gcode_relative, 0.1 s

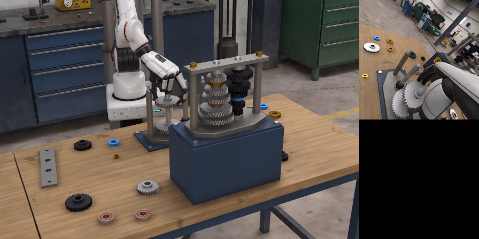R 466 129 968, 0 -1 -100, 55 83 0, 87, tips 22 13 177, 33 122 178, 9 122 178, -15 61 79, -32 60 72. Base. Camera 2159 -73 1676, -90 13 -43, 16 99 -2

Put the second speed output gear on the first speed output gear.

G91 G1 X0.0 Y-0.1 Z-2.4 A0.0 B0.0 C0.0 S72.5
